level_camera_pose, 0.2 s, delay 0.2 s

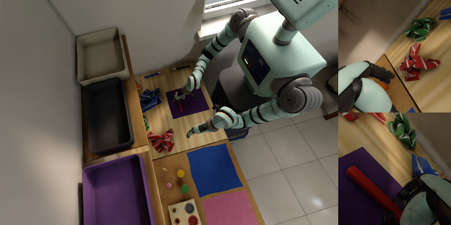R 3 943 489, 0 100 1, -97 0 -23, 4, tips 15 26 90, 15 49 92, 5 37 53. L 95 772 216, 0 100 0, 97 0 26, 81, tips 13 10 103, 18 -89 104, 3 -90 105. Base. Camera 955, -6 92 40, 100 7 0
R501736372500600501403500477004t500500500i500500500m500500500 L524693304500600500597500526081t500500500i500500500m500500500 B500500500

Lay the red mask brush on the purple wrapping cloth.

R501738372500600500402500478000t501506498i501495497
